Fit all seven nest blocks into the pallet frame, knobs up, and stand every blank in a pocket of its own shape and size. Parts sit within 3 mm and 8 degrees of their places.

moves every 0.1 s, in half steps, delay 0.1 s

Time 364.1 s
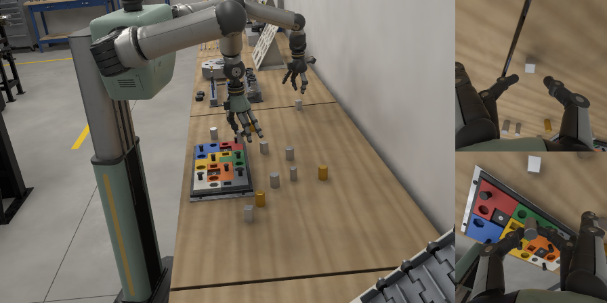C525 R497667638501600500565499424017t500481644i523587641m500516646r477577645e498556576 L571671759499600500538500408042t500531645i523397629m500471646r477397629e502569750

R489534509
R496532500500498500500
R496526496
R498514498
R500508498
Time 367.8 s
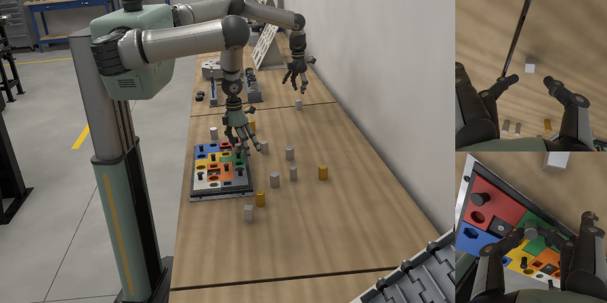C525 R496681640500600500567500426018t500481644i523587641m500517646r477577645e499566580 L571670759499600500538500408042t500531645i523397629m500471646r477397629e503569750

hold
Rt500500499m500500499
Rt500498500i500501499m500502500r500502499
Rt500493500i500505496m500508500r500508496
Rt500487500i500509494m500512500r500516491
Rt500486500i500511492m500512500r500515492
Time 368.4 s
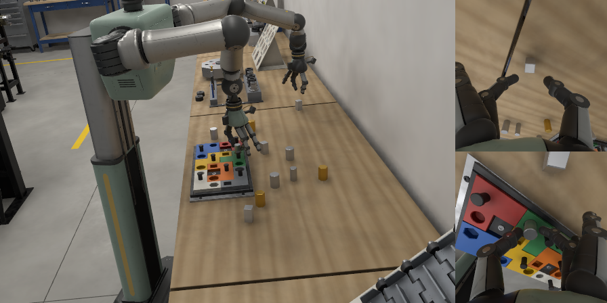C525 R496681640500600500567500426034t500473644i523591638m500525646r477585641e499566580 L571671759499600500538500408042t500531645i523397629m500471646r477397629e503569750

Rt500492500i500510492r500512493
Ri500505496r500510493
Ri500506494r500507494
Rt500500501i500504496
R498498498i500504496r500503497
R498490498r500504497
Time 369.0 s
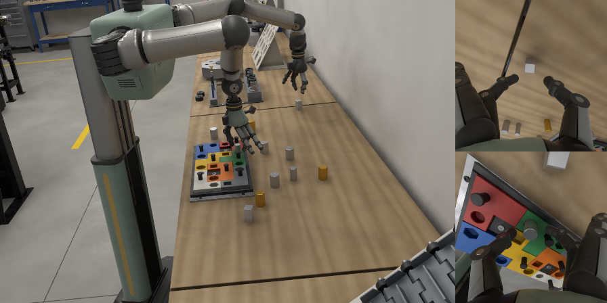C525 R496681640500600500567500426049t500465645i523598633m500532646r477600632e499566580 L571670759499600500538500408042t500531645i523397629m500471646r477397629e502569750

R498480498i500504496
R500462498r500502498
R506448495
R531448491
R561458487
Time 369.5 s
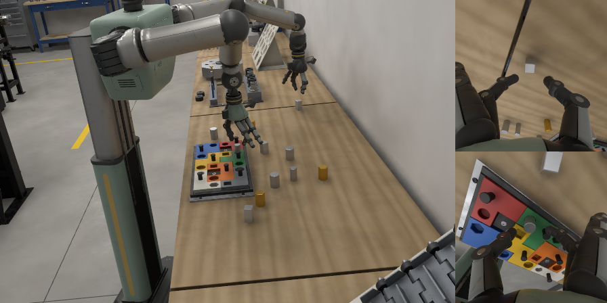C525 R498672640501600500567500426049t500466645i523598633m500532646r477602629e499559577 L571670759499600500538500408042t500531645i523397629m500471646r477397629e502569750

R581478485i500504496
R589492482
R589500480
R586500478
R584498478i500504496
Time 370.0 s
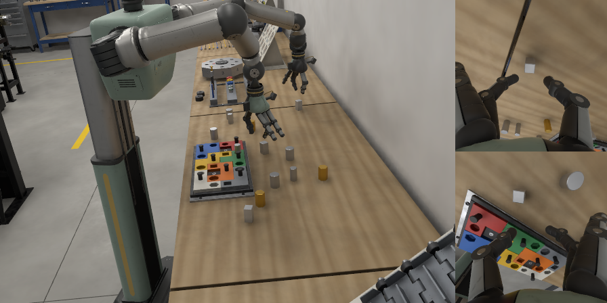C525 R521669635500600500567500426049t500466645i523598633m500533646r477602629e498557576 L571671759499600500538500408042t500531645i523397629m500471646r477397629e502569750

R585496480
R581508483
R573526485
R545544490
R520552494i500504496
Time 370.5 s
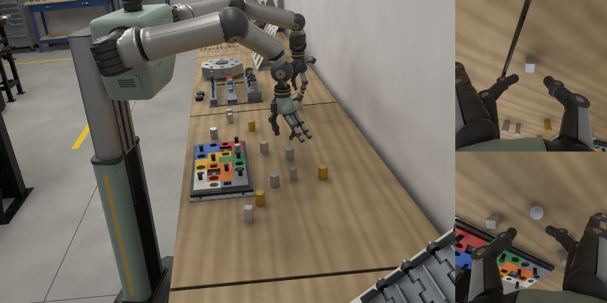C525 R543672631500600500567500426049t500466645i523597634m500533646r477602629e499564582 L571671759499600500538500408042t500531645i523397629m500471646r477397629e502569750

R502542496
R498524496
R496510498
Ri500504497
hold
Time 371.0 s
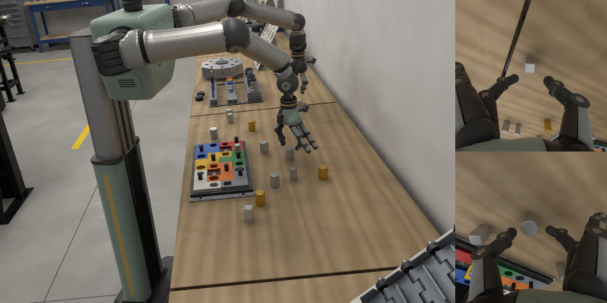C525 R544681631500600500567500426049t500466645i523597634m500533646r477602629e499568584 L571670759499600500538500408042t500531645i523397629m500471646r477397629e502569750

hold
R496502500i500504496
R494508503
R494514503i500504497
R496516500i500502498
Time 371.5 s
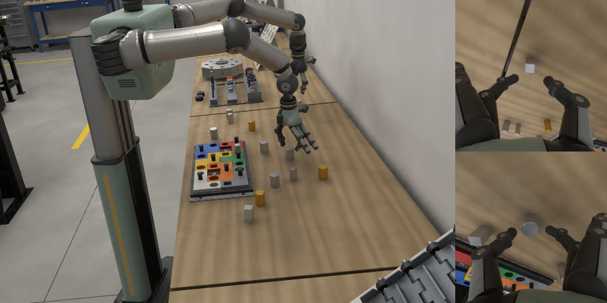C525 R544682631500600500567500426049t500466645i523599632m500533646r477602629e499570584 L571670759499600500538500408042t500531645i523397629m500471646r477397629e502569750

R498516500i500503497
R496512500
hold
R498500498
hold
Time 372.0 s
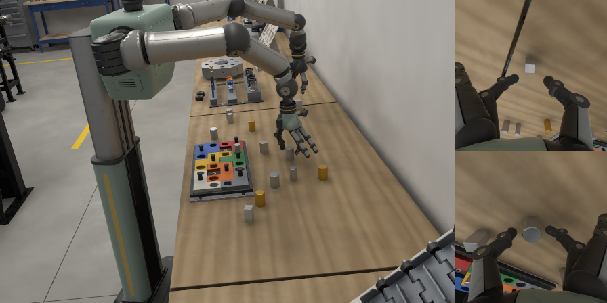C525 R544686632500600500567500426049t500466645i523603629m500533646r477602629e499572585 L571670759499600500538500408042t500531645i523397629m500471646r477397629e502569750

hold
R496498496
R495500494
R497498494
hold
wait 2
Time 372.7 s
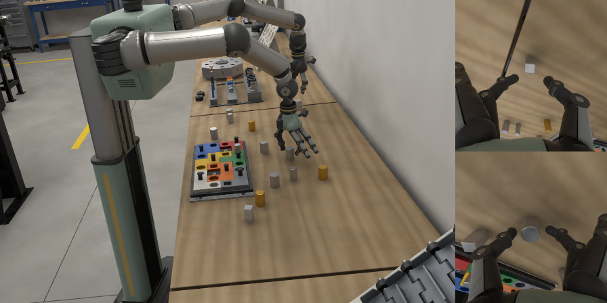C525 R544686631500600500567500426048t500466645i523603629m500532646r477602629e499572585 L571671759499600500538500408042t500531645i523397629m500471646r477397629e502569750

Rt500504500m500497500
Rt500505500m500496500
Rt500505500m500495501
Rt500506500m500496501
Rt500506500m500495500
Rt500506500m500494500
Rt500506500m500494500
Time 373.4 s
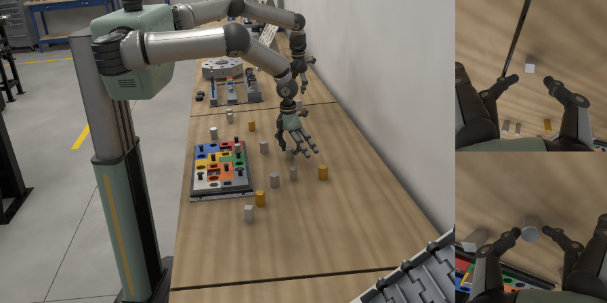C525 R544686631500600500567500426033t500474645i523603629m500525647r477602629e499572585 L571671759499600500538500408042t500531645i523397629m500471646r477397629e502569750

Rt500506500m500494500
Rt500500499m500494500
Rt500506498i500499501m500491497r500499501
Rt500516494i500495504m500476490r500495504
Rt500526489i500494505m500465481r500494505
Rt500527488i500494505m500463480r500494505
Rt500527488i500494505m500463480r500494505
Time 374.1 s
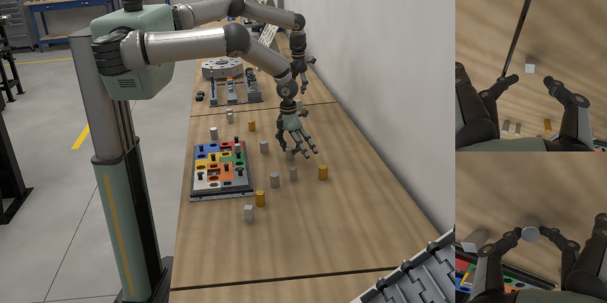C525 R544686631500600500567500426025t500477645i523598633m500520646r477598633e499572585 L571671759499600500538500408042t500531645i523397629m500471646r477397629e502569750

Ri500494505r500494505
Ri500493505r500493505
Ri500493504
R498494498i500494504
R498490498i500494504r500497502
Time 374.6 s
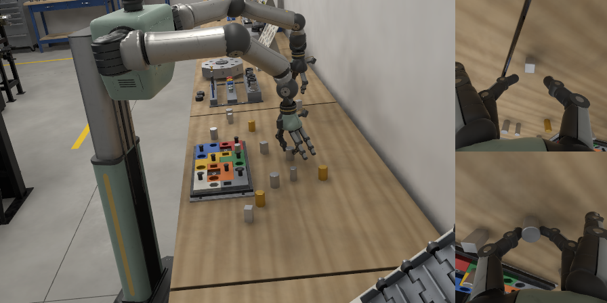C525 R544686631500600500567500426025t500478644i523588640m500520646r477589640e499572585 L571671759499600500538500408042t500531645i523397629m500471646r477397629e502569750

R498480498i500494503r500496502
R496470498i500498501r500497502
R496456498i500499500r500498501
R496440498i500498501r500498501
R494432497
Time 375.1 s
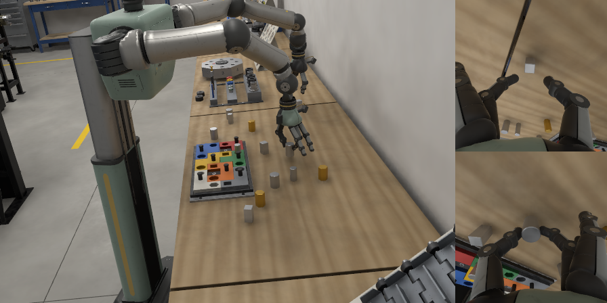C525 R543678631501600500567500426025t500478644i523583643m500520646r477585642e499565583 L571671759499600500538500408042t500531645i523397629m500471646r477397629e502569750

R489430491
R472440482i500498501r500498501
R451462472
R437484465500500502500
R431492464
